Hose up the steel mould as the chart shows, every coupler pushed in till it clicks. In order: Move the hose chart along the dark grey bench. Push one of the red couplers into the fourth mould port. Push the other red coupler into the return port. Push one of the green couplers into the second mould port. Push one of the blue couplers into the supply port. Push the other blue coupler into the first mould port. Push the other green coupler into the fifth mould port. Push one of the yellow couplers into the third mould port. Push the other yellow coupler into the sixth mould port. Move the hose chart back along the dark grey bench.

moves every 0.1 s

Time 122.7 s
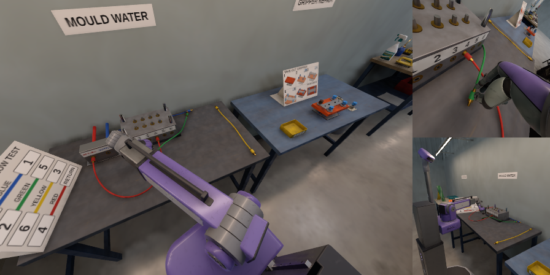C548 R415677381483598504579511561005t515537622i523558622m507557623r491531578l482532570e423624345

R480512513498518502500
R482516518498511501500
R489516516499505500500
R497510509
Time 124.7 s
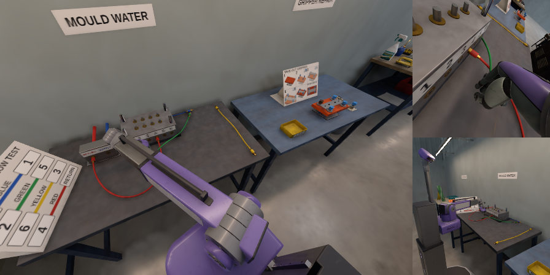C548 R407685387483598506590513541005t515537622i523558622m507557623r491532579l483528570e413629355

hold
hold
hold
hold
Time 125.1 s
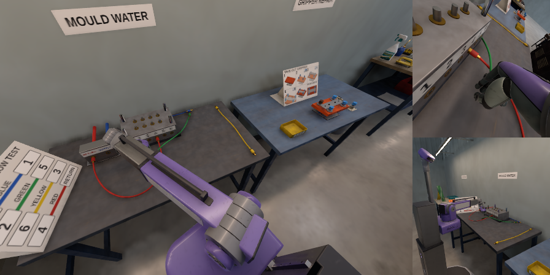C548 R407685387483598506590513541005t515537622i523558622m507557623r491532579l483528571e413629355

R503492499500495500500t500499500i500501500m500501500l499505500
R504484498500490499500t500496500i500504501m500505500
R504479498500486499500t500492500i500508501m500508500l499504500
R504480499500484498500t500490500i500510501m500510500
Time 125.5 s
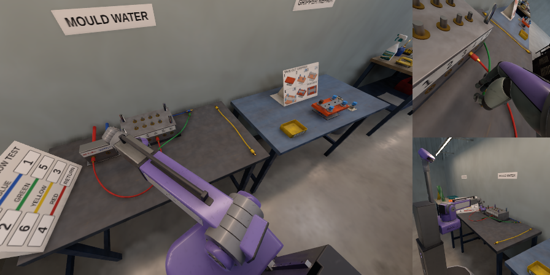C548 R408679387483599504584512552013t515534622i523562623m507562623r491532579l482532571e415625353

R504486499500481498500t500489500i500510500m500511500
R504492499500479498500i500508500
R504497499500478497500
R504499499501476497500i500502500
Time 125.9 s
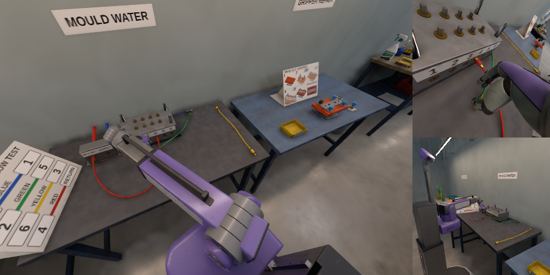C548 R409676386487599499566510575034t515523622i523572623m507572623r491532579l482532571e421622349

R504500498501476497500
R504500498501476498500
R503500498501476498500
R503500499502476498500
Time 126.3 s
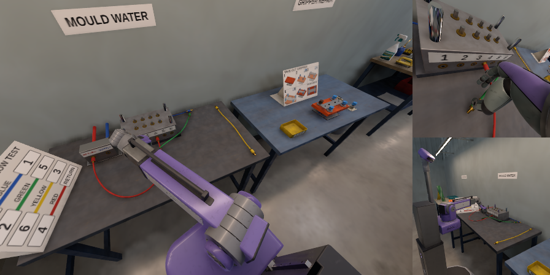C548 R410676386491600497540507591035t514523622i523573623m507573623r491532579l482532571e428623346

R503500499502476498500
R504500499502476499500
R505500498502476499500
R505499498503476499500
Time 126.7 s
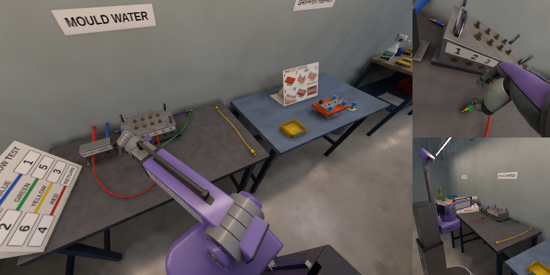C548 R411676385496600497502503600035t515523622i523573623m507573623r491532579l482532571e436624344

R504499498503476499500
R504500499503476499500
R504500499503476499500
R504500498503476500500
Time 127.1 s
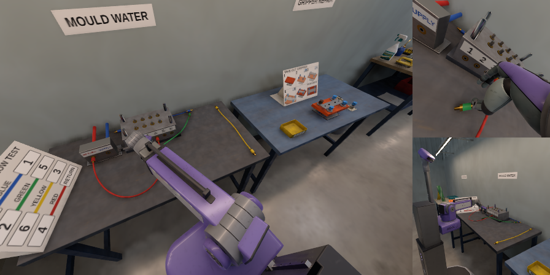C548 R412677385499600501467499594035t515523622i523573623m507573623r491532579l482532571e445625343

R505500498502478500500
R504501498502480500500
R503500499502484500500
R503500500501489500500
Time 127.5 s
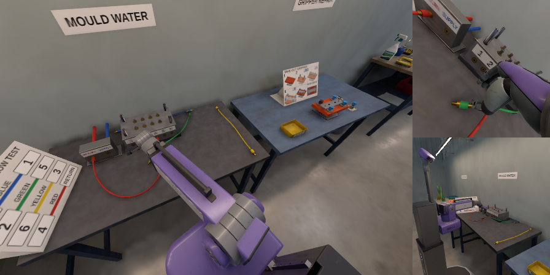C548 R413677384499600504441496581035t515523622i523573623m507573623r491532579l482532571e451626345

hold
R501499500500498501500
hold
hold
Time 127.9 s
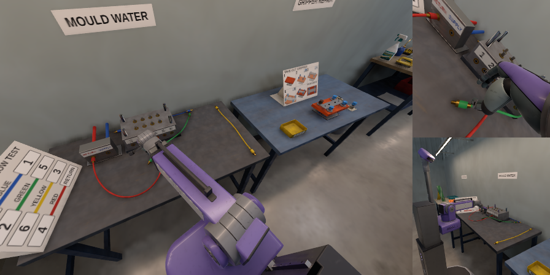C548 R413677384498600504437496578035t515523622i523573623m507573623r491532579l482532571e453626345

hold
hold
R502504498502498497500
R502509496505496493500
R502512494508495491500
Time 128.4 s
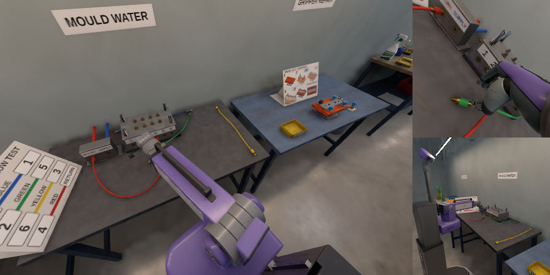C548 R414679384504600509434496575035t515523622i523573623m507573623r491532579l482532571e452627344

R503514492509494490500
R504515492509493490500
R504515494510493491500
R505518496509494491500
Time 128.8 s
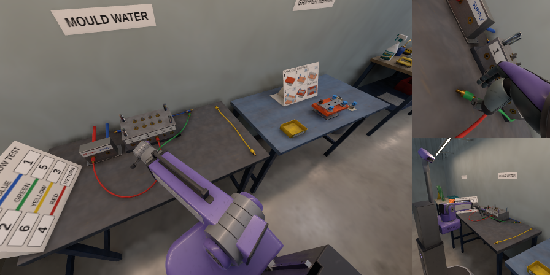C548 R416686381516596524427495568035t515523622i523573623m507573623r491532579l482532571e450633338

R505521498508495492500
R505519501505497496500
R505515503
R505508503
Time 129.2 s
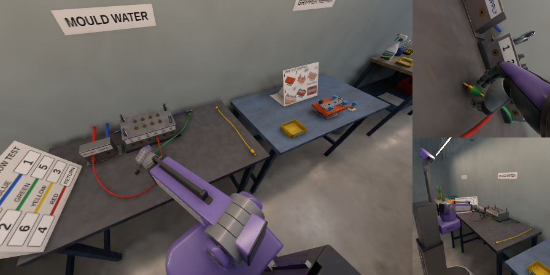C548 R417693382520593530424495565035t515523622i523573623m507573623r491532579l482532571e450640336

hold
hold
hold
Rt500504500i500494500m500497500
R501500500t500508500i500491500m500493500
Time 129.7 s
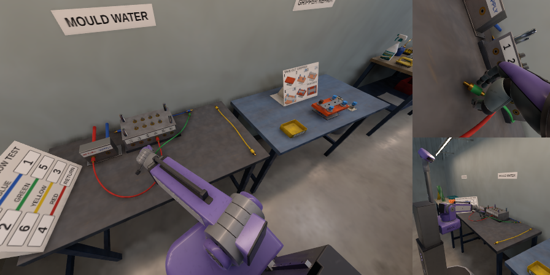C548 R418694382520593530424495565033t515523622i523571623m507572623r491532579l482532571e450641336

Rt500511500i500489499m500490500
Rt500511500m500489500
Rt500504500i500495499m500495500
Rt500499499i500501500m500495500
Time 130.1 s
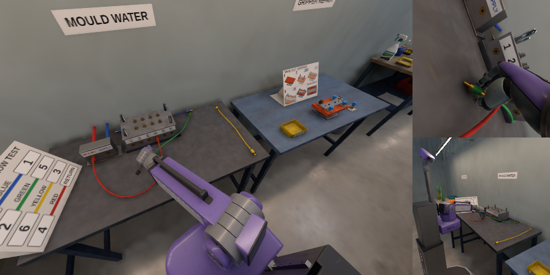C548 R418694382520593530424495565015t514532623i524562623m507562623r491532579l482532571e450641336

Rt502511495i499496499m499496498r500499498l501500499
Rt503524490i498491498m499491496r500499496l501499496
R500500501t503524490i498489497m499491495l502499496
Rt502520491r500499496l502499496
